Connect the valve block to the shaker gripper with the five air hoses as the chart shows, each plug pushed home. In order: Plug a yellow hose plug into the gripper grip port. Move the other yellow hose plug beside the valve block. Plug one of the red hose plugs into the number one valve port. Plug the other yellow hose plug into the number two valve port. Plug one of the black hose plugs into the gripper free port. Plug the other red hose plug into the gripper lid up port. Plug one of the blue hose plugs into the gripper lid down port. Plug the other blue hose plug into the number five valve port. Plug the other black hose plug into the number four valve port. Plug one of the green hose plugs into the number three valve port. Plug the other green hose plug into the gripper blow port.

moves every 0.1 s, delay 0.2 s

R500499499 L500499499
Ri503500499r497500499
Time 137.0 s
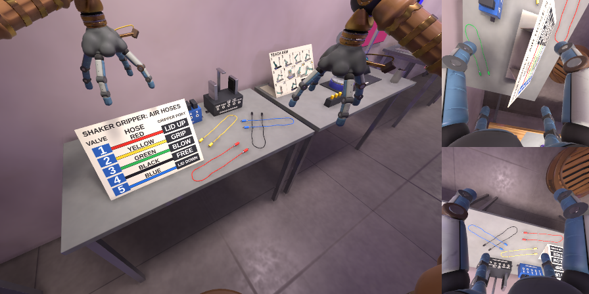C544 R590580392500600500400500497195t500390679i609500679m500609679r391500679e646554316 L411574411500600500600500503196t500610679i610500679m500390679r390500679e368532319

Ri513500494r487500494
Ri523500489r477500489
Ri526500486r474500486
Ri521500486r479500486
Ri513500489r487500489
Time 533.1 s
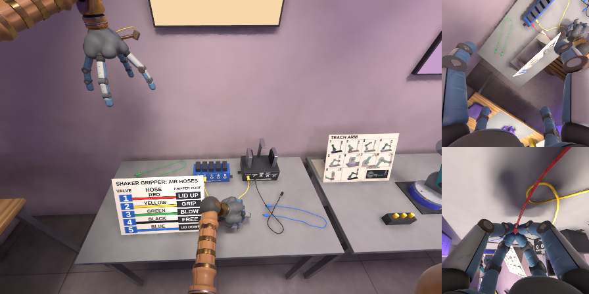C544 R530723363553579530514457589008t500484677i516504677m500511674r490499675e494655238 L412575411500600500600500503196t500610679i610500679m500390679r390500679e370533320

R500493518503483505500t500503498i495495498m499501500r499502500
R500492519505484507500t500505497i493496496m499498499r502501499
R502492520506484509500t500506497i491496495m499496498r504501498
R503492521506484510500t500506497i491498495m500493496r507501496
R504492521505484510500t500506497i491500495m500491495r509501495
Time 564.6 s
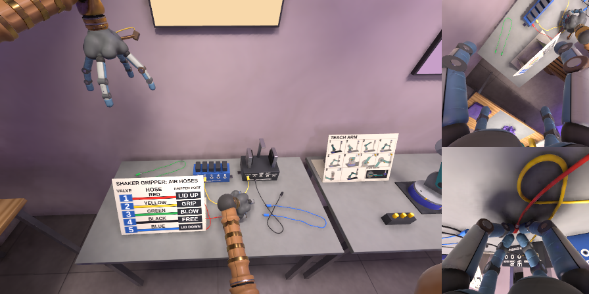C544 R534734382536582544482460590009t500485675i519505677m500514676r485500675e528673248 L412575411500600500600500503196t500610679i610500679m500390679r390500679e369533320

Rt500504498i489493494m499495497r504501498
Rt500500501i495493498m499500501r499501501
Rt500497502i499493500m499504503r495501503
hold
hold
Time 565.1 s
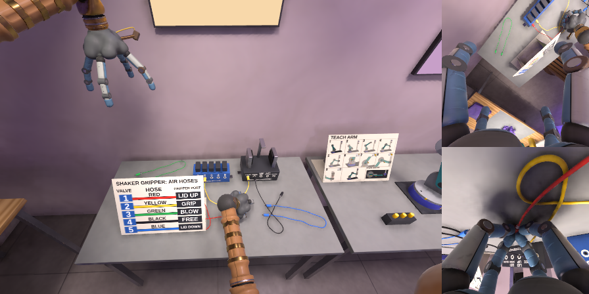C544 R534734382537582544482459590004t500486675i517507676m501510673r489499673e528673248 L412575411500600500600500503196t500610679i610500679m500390679r390500679e369533320

R501502499
R501501499
R501500499t500498501i497494498
R502497499500500501500
R501489502502497503500
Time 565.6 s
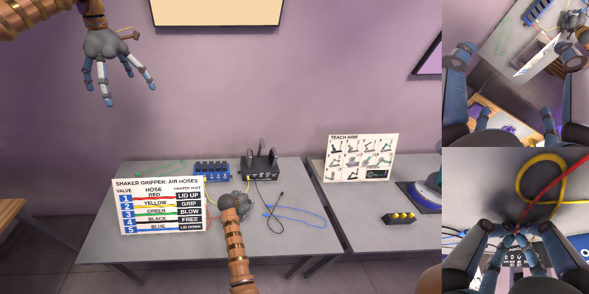C544 R534734382536582544482459590009t500485676i518506677m500513676r485500675e528673248 L412575411500600500600500503196t500610679i610500679m500390679r390500679e369533320

R499480508504493506500t500502500r501500500
R498475516507488511500i495497498m500499499r502500499
R497473524510484515500t500505498i494497497m500497498r503500498
R496474531512482517500t500506497i492497497m500496498r504500498e529506506
R494476534512481518500t500504498i494499498m500495498r505500498
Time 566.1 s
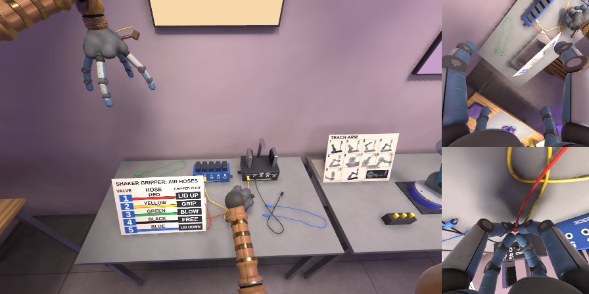C544 R532725388520581555476450583010t500483677i516502676m500513675r486500675e534675247 L412575411500600500600500503196t500610679i610500679m500390679r390500679e369533320

R494478533512482516500t500495503i507500504m500507504r493500504
R503505489497505496500t500496502i504500502m500504502r495500502
R506515474t500504498i493500497m500493497r506500497
Rt500513493i481500489m500481489r519500489
Rt500515492i480500487m500480487r520500488
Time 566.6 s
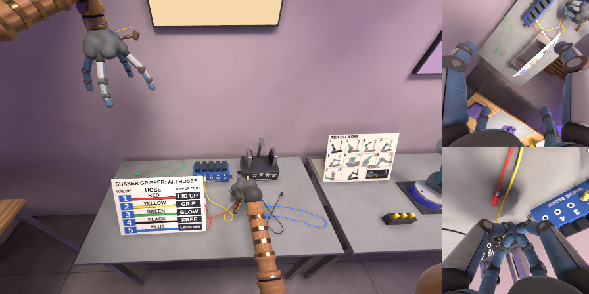C544 R528719397497577564472438573012t500483677i516500677m500515677r484500676e546677250 L411575411500600500600500503196t500610679i610500679m500390679r390500679e368533319

Ri483501489
R503501498500501499500t500489504i512501505m500513505r488501505
R504500496499503498500t500487504i513501505m500515505r487501505
R503500493498505497500m500513504
R502501491497508496500
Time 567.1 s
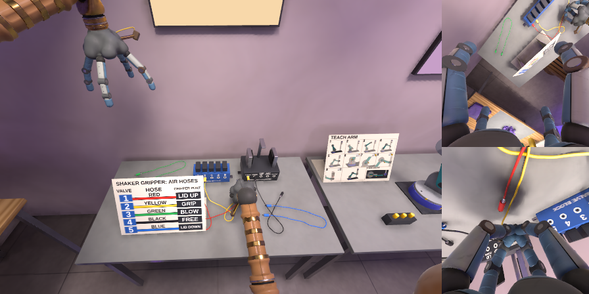C544 R530720395504578562473441576010t500484677i514500676m500514676r486500676e541676248 L412575411500600500600500503196t500610679i610500679m500390679r390500679e369533320

R502503490496510494500
R503505491495510494500
R502507493495510494500
R501508495495511494500
R500509496496511493500
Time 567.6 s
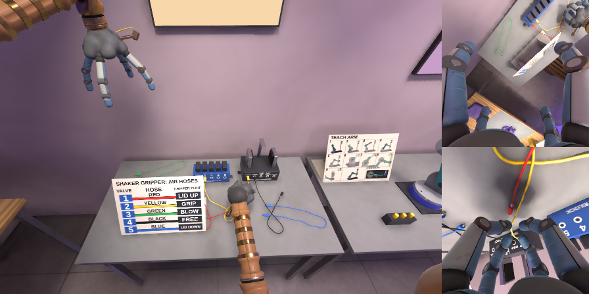C544 R532722392520581555480449584028t500476679i523500679m500524679r477500679e534675249 L411575411500600500600500503196t500610679i610500679m500390679r390500679e369533320

R499510498496510493500
R498510500496510494500
R498508501497508495500 L502498498
R499506500498505497500
hold
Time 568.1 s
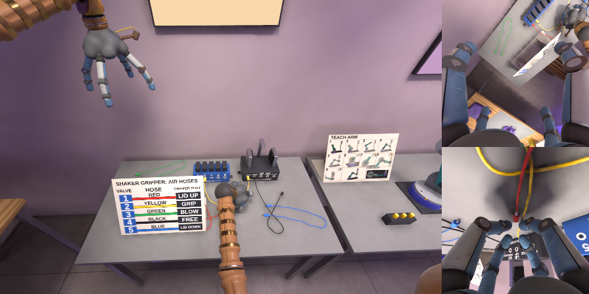C544 R532728391539582542492458590028t500476679i523500679m500524679r477500679e517669256 L412575411500600500600500503196t500610679i610500679m500390679r390500679e369533319

R501500498500501500500
hold
hold
R500502499
R499504499
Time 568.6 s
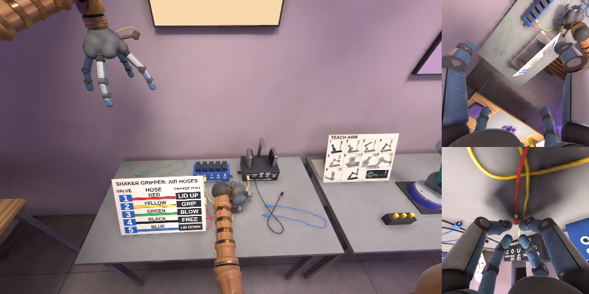C544 R532729390542582539494459591028t500476679i523500679m500524679r477500679e514666259 L412575411500600500600500503196t500610679i610500679m500390679r390500679e369532319

R499504499500501500500
R500503499
hold
hold
hold
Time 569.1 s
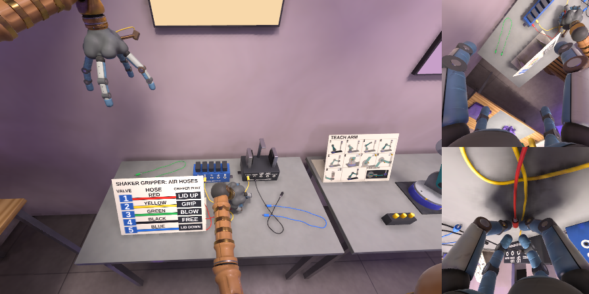C544 R531731390543582539495459591028t500476679i523501679m500524679r477500679e513666259 L412575411500600500600500503196t500610679i610500679m500390679r390500679e369533319

R500500499
R500502499
R500502499
R501501499
R501501499
R501502499i501499500
